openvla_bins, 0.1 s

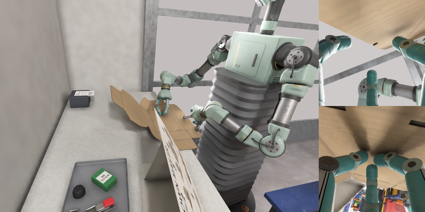R 22 46 1108, -11 98 -14, 99 10 -9, 11, tips 0 -15 146, 8 7 144, -13 8 147. L 193 66 1090, -33 18 93, -93 13 -35, 65, tips 0 40 146, 35 -20 147, -35 -20 147. Base. Camera 549, 8 -89 -44

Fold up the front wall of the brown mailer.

128 128 128 127 129 128 32 128 128 128 130 127 129 128 128 128 128 128 128 128 128 128 116 128 128 128 128 128 128 128 128 128 128 128 128
